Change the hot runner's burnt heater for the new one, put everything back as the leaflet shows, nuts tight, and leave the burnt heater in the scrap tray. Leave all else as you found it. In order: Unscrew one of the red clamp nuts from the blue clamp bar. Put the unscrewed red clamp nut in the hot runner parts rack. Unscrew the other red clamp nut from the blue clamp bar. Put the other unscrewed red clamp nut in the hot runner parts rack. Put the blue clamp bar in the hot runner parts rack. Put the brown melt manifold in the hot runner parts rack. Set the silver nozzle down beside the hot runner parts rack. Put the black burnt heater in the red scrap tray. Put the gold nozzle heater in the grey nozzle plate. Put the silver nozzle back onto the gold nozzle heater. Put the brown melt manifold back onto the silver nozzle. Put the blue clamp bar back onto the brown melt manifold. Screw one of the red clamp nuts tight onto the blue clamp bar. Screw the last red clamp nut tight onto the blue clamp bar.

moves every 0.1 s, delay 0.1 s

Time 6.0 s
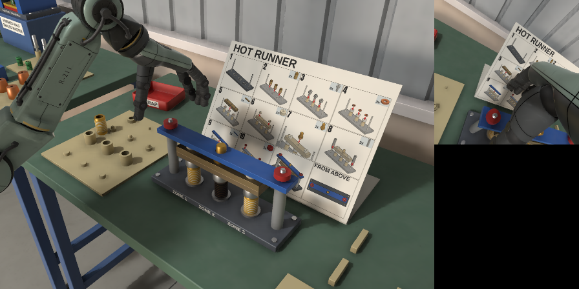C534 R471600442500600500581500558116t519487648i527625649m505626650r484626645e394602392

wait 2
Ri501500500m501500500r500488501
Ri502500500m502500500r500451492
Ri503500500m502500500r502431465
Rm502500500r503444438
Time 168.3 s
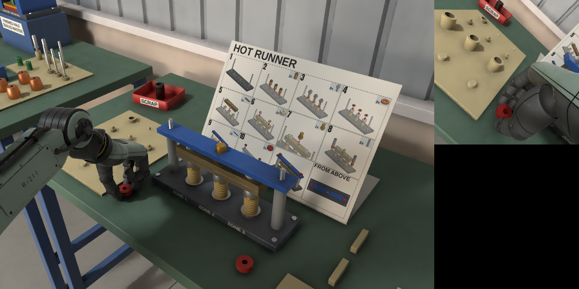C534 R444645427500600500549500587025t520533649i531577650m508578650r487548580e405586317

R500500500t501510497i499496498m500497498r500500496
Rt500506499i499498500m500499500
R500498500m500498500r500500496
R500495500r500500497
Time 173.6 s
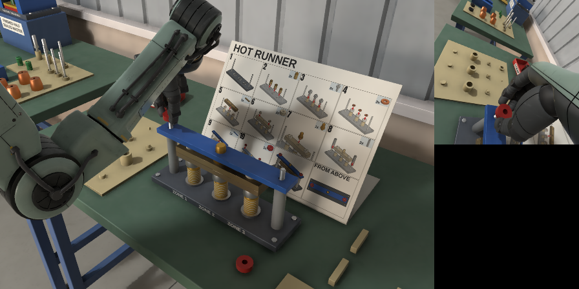C534 R471605443500600500456500590023t520534648i531576650m508576649r487551568e434585363

R500500500
hold
hold
R500502500
R500504500
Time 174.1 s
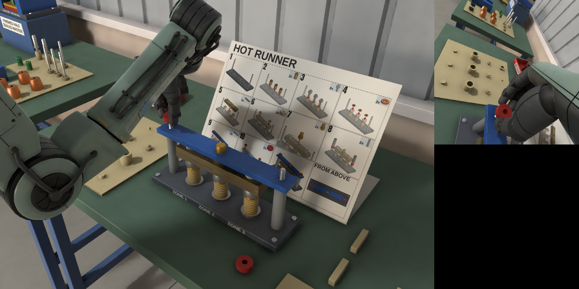C534 R471606443500600500456500590023t520534648i531576650m508576649r487551568e434585363

R500506500
R500506499500503500500
R499504499500517500500
R499501500500531500500
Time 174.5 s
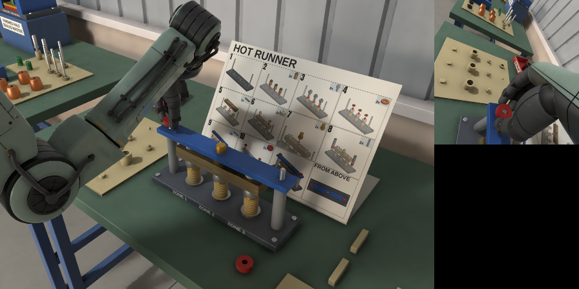C534 R471609443500600500462500592023t520534648i531577650m508577649r487551568e433586362

R499500500500536500500
R499500500501537500500
R499500500501537499500
R499500500500535499500
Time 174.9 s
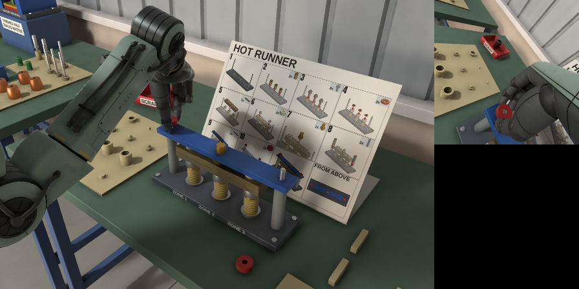C534 R471609443499600500516500599023t519534648i531576650m508577649r487551568e423589354

R499500500500534500500
R500500500500534500500
R500500500500534499500
R499500500500534499500
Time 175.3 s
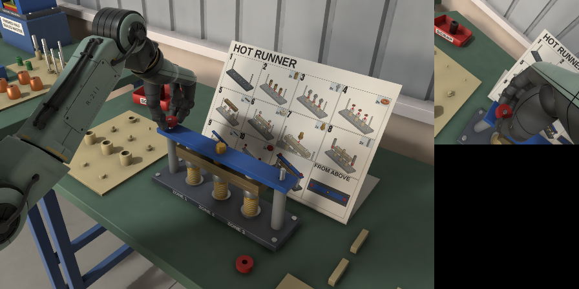C534 R471609443499600500563500577023t519534648i531576650m508577649r487551568e418589350

R499500500500534500500
R500500500499536500500
R500500500499537500500
R500500501499537500500
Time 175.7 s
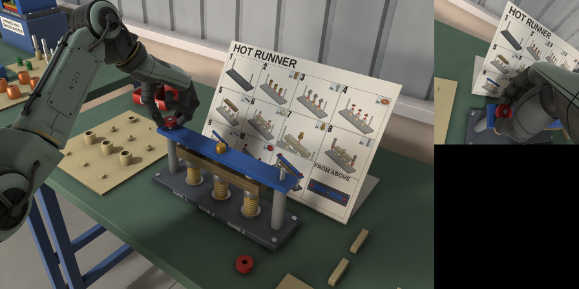C534 R471609443500600501594500533023t520534648i531577650m508577649r487551568e418589354

R500500501499535500500
R500500500499521500500
R500500500499507500500
hold
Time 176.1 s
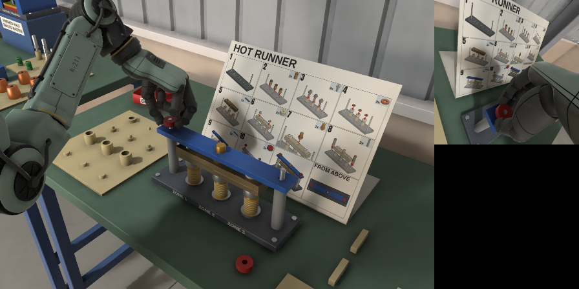C534 R471609443500600500600500493023t519534648i531576650m508577649r487551568e420587365

hold
Rt501507499i500496499m500497500
R502501501t500502500i500499500m500499500
R512501508500496500500t500499500i500501500m500500499
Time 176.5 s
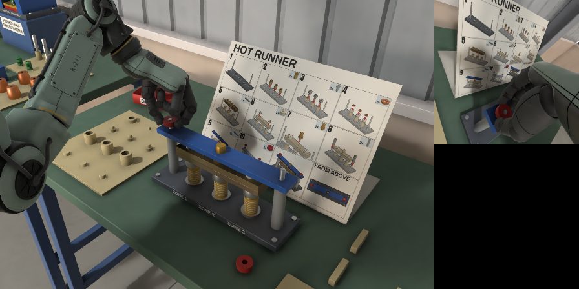C534 R471609443500600500600500493024t519534649i531576650m508577650r487551568e420587366

R523501515500491500500m500501500
R528501512500490500500i500502500m500502500
R528501504501490500500t500509498i500502500m500502500
R522501492501489500500t496507498i500504500m500504500
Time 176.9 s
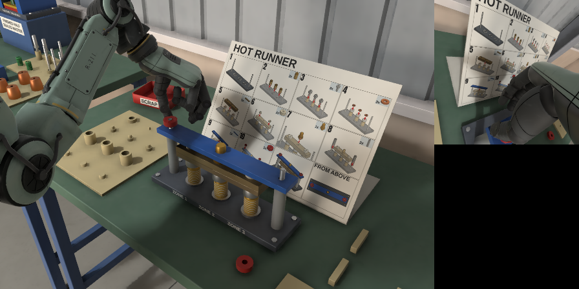C534 R479609448500600499600500505033t523526650i531578650m508578649r487551568e422586368

R512500482501489499500t495498499i500508500m500507500r500499503
R498500481501489499500t496491500i500509500m500509500r500498507
R485500486500490499500t498491501r500497508
R478501496500490500500t500489501r500499507
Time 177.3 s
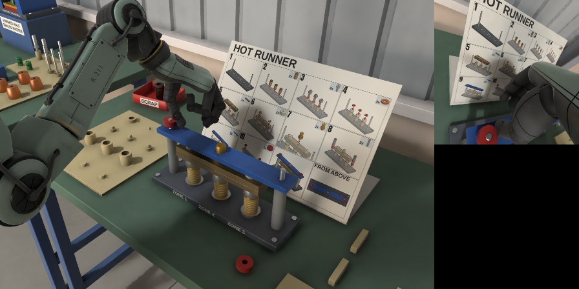C534 R483609442500600500598500521037t517531647i531587650m508586649r487549573e422588361

R476502505500489500500t502488501m500501501r500500505
R481501514500489500500t505490501r500500503
R489500521500490500500t507495501
R501500523500490500500t505499501r500500501
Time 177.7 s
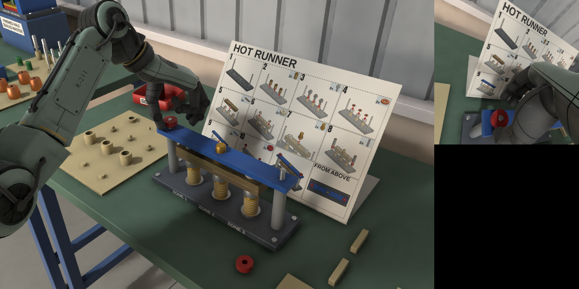C534 R474609445501600500593499536052t518517649i531588650m508588650r487548579e419589357

R511500520500490500500t502503500
R518500511500490501500t500506500
R521500502501490500500t498508500
R517500490501490500500t494510499
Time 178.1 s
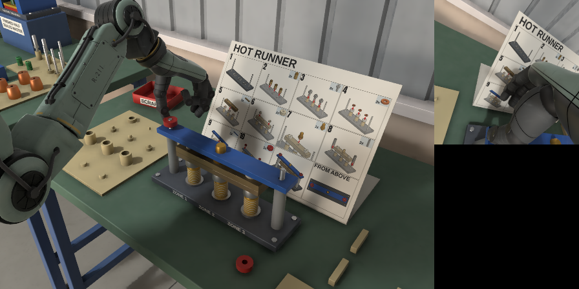C534 R479609452500600500586500550053t527516649i531588650m508588650r487549580e422587362

R509501479500489500500t490507499
R496502476500489500500t488500499
R483503480500489500500t490492501
R476502492500489500500t496489501
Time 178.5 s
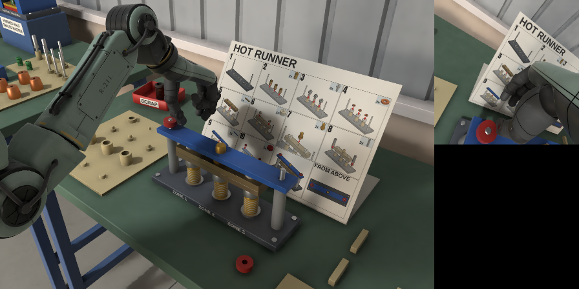C534 R481609445500600500578500563036t516534647i531588650m508588650r487549580e422588357

R476501504500490500500t500489501
R482501516500490500500t504493501
R490500522500489500500t507497501
R501499523500489500500t507502501
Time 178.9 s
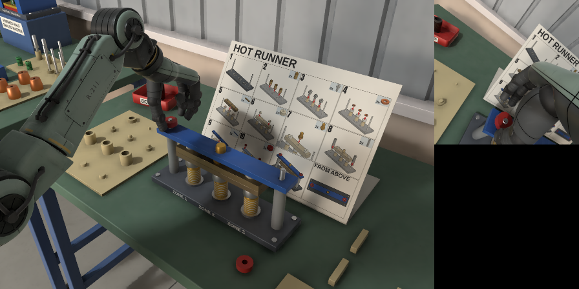C534 R472610448501600500566500575054t513515649i531588650m508588650r487549580e419589353

R511499520501490500500t506508500
R519500510501490500500t502512500
R523501499500490500500t497514499
R517501487500490500500t491510499
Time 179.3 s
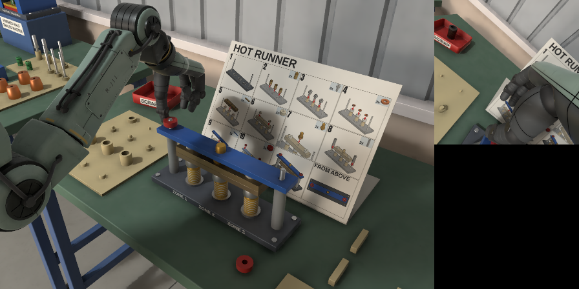C534 R476610455500600500554500584049t531521649i531588650m508588650r487549580e423588359

R506501477500489500500t488502499
R492502476500489500500t489494500
R481503482500489500500t493488502
R476503493500489500500t499486502
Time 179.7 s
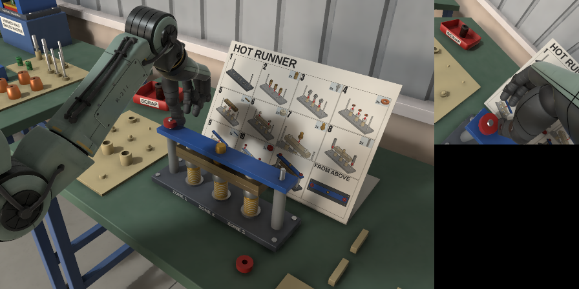C534 R478610447500600500540500592036t514533646i531588650m508588650r487549580e424588356

R476501505500490501500t504489502
R482500516500490501500t508495501
R490501522500490500500t509501501
R501500523500490500500t508507500
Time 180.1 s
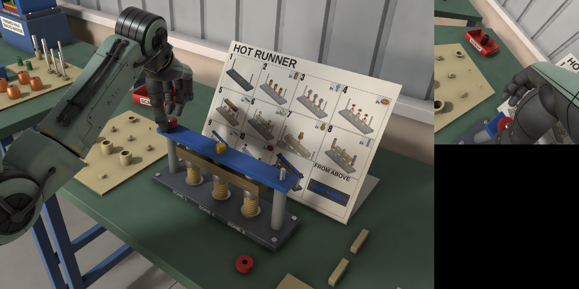C534 R469610450500600500524500597058t516512649i531588650m508588650r487549580e422589354

R511499520500490500500t503512500
R520499508501490500500t498514499
R523499494501489500500t492511499
R515500482500489500500t489502499
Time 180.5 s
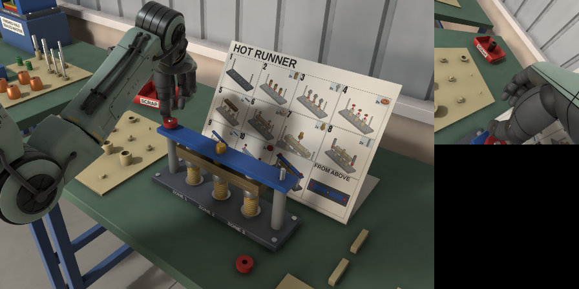C534 R473610456500600500510500600041t529529648i531588650m508588650r487549580e427587362

R503502474500489501500t490495500
R490503476500489501500t495490501
R482503481499490500500t500487502
R485501490499494500500t505490502
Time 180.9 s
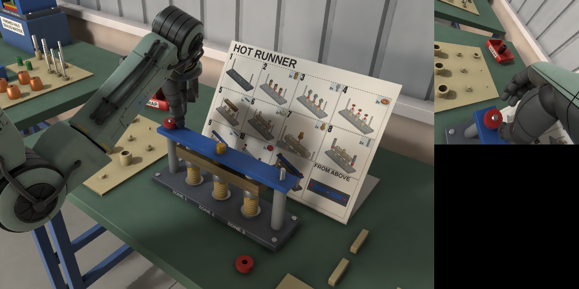C534 R474610448500600501493499600042t512527647i531588650m508588650r487549580e429587359

Rt507495502
R499500500t505498501
Rt504500500
Rt503502500
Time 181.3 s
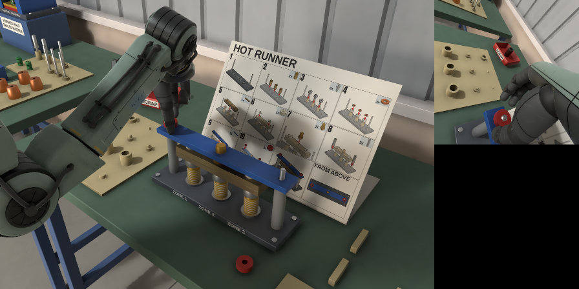C534 R471610446500600500490500599051t519519649i531588650m508588650r487549580e427588357

hold
R495500502t501503500
R488500506
R486499513t500504500
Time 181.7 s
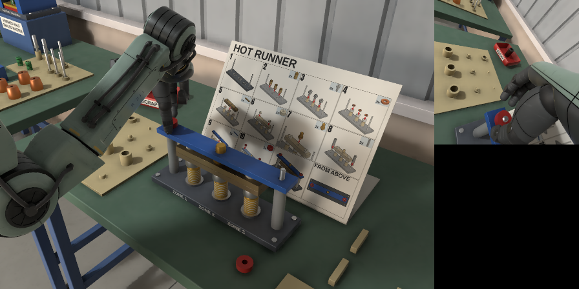C534 R469610447500600500490500599050t521520649i531588650m508588650r487549580e427588357

R491499519t500505499
R501499522t499508499
R512499521t497509499
R520500512t493507499
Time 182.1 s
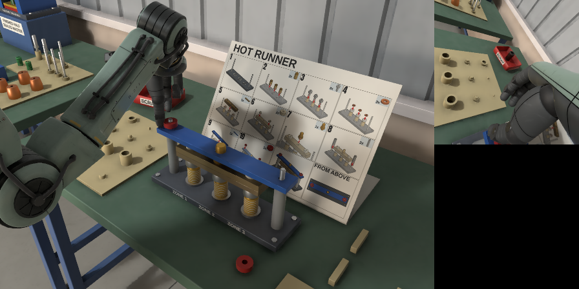C534 R466610454500600500490500600047t527522649i531588650m508588650r487549580e427587361

R525500497t490502499
R519500484t492497500
R509501477t494493501
R497501478t499491501
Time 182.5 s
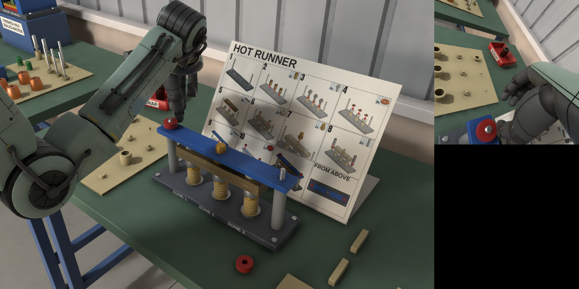C534 R475610453500600500490500599038t515532647i531588650m508588650r487549580e431586363

R486501483t502491501
R481502492t505494501
R479502503t507498501
R483501513t508502501
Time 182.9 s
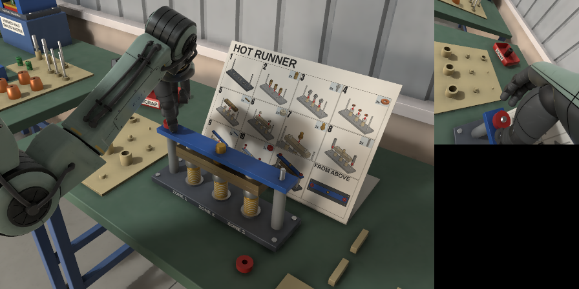C534 R469610447500600500490500599052t513517648i531588650m508588650r487549580e427588358

R490500521t507506500
R502500523t504509500
R515500520t500511499
R524500509t496510499
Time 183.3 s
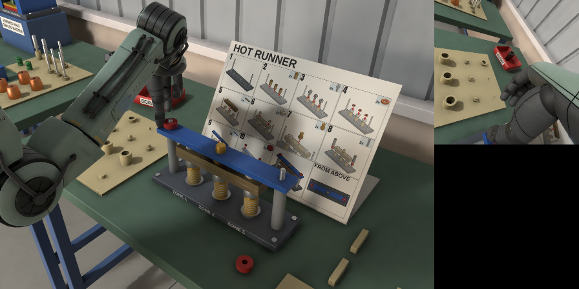C534 R466610455500600499490501599052t528517649i531588650m508588650r487549580e427587361

R526501495t491507499
R519501483t489499500
R507502475t491493501
R496502473t495489502
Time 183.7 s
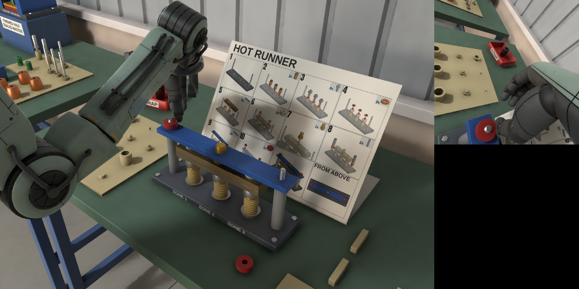C534 R475610453500600500490500600035t518535647i531588650m508588650r487549580e432586363

R488501473t500488502
R487500479t504491501
Rt504494500
R500501498t503499500
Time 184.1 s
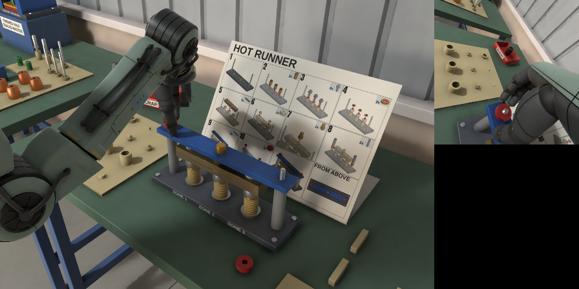C534 R471610443500600500490500599049t517521649i531588650m508588650r487549580e426588356

Rt502503500
R500500500t501504500
Rt501501500i500496500m500496500
Ri500492500m500492500
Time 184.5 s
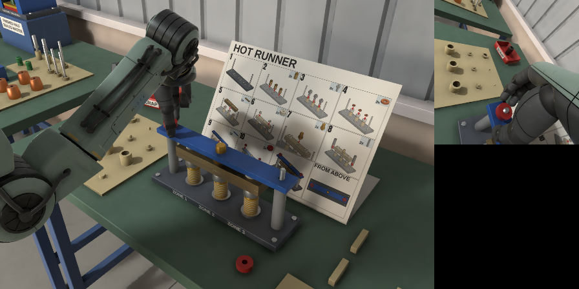C534 R471610443500600500490500599047t519522649i531588650m508588650r487549580e426588355

R501500500500501500500i500490500m500490500
R501500500i500494500m500499499
Rt500506499i499497499m500497498
Rt500509499i499497499m500496498r500500498
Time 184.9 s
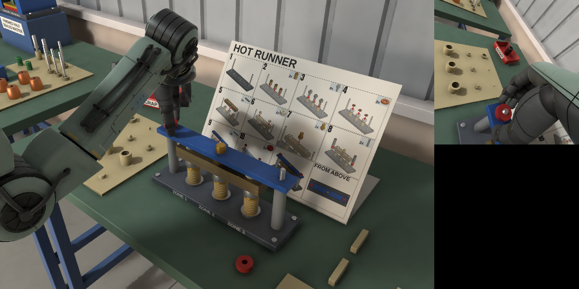C534 R471610443500600500491500600041t519522649i532581651m508583650r487549580e426588356

R501500499500508500500m500496499r500500497
R500500500500523500500t500506499i499497499m500496499
R499500500500532500500t500505499i499495499m500496499r500500498
R499499499500534499500t501505499
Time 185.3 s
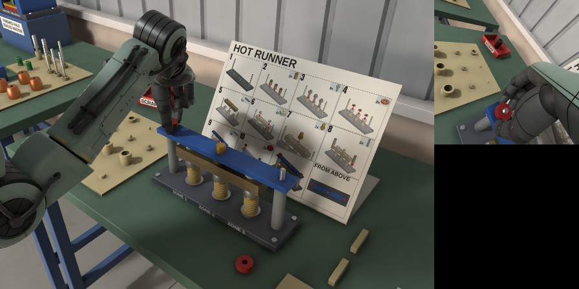C534 R471610443499600500514500599028t520531647i530578649m508578649r487549577e423589353

R500499499500534499500t501505499i500495499m500496499r500500499
R500500499500533499500t501506499i499494499m500495499
R500500499500533500500t501507499i499493499m500494499r500500499
R500500499500533500500t501508499
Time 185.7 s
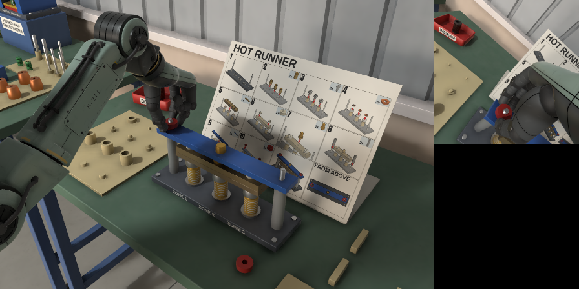C534 R471610443500600500561500579025t520534647i531577650m508577649r487549576e418590349

R499500499500534499500t501510498i499492498m499492498
R499500499499535499500t502511498i499492498r500501499
R500501500499536500500t503512497i498491497m500492497
R500501500500537500500t504512497m500492497
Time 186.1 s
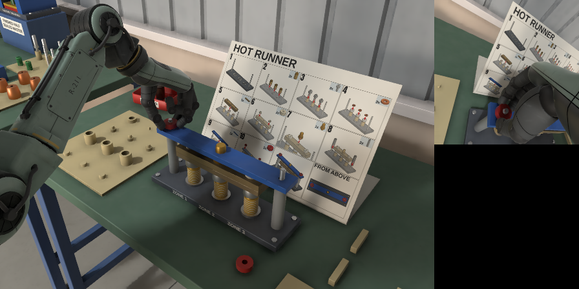C534 R471610443500600500593500537022t518535647i532576650m508576649r487549575e418589353

R500500499500537500500t505514497m500492497r500500499
R500500499499527500500t506515496i498491497m500491496
Rt507516496i498490497
Rt509517495m499490496r500500499
